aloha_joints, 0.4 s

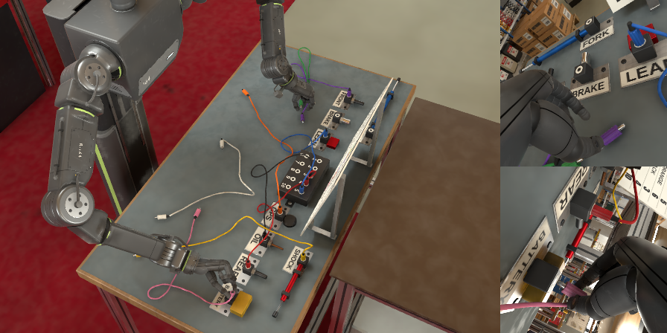R joints 39 62 -92 86 -72 -36 74, 527 -367 57, 81 -44 -39, 48 88 0, 1, tips 12 29 105, 14 50 106, 6 37 55, -8 35 49, -18 34 45. L joints 65 66 -114 112 12 -60 113, 423 337 52, 0 1 -100, -89 -46 0, 13, tips 13 -22 105, 13 -57 105, 5 -37 62, -9 -34 55, -17 -33 50. Torso joints 790. Base. Camera 900 -897 1381, -31 55 -78, 89 46 -3
[1.128, 1.157, -1.997, 1.956, 0.216, -1.040, 1.975, 0.16, 0.013, -0.022, 0.105, 0.013, -0.057, 0.105, 0.005, -0.037, 0.062, -0.009, -0.034, 0.055, -0.017, -0.033, 0.050, 0.684, 1.086, -1.613, 1.504, -1.264, -0.628, 1.292, 0.02, 0.012, 0.029, 0.105, 0.014, 0.050, 0.106, 0.006, 0.037, 0.055, -0.008, 0.035, 0.049, -0.018, 0.034, 0.045, 0.790, 0.000, 0.000, 0.000]

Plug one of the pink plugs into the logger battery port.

[1.128, 1.157, -1.997, 1.956, 0.216, -1.040, 1.975, 0.16, 0.013, -0.021, 0.104, 0.012, -0.057, 0.105, 0.005, -0.037, 0.062, -0.009, -0.034, 0.055, -0.018, -0.033, 0.049, 0.677, 1.076, -1.614, 1.487, -1.276, -0.631, 1.304, 0.00, 0.013, 0.039, 0.102, 0.015, 0.040, 0.103, 0.006, 0.037, 0.056, -0.008, 0.035, 0.050, -0.018, 0.034, 0.045, 0.790, 0.000, 0.000, 0.000]
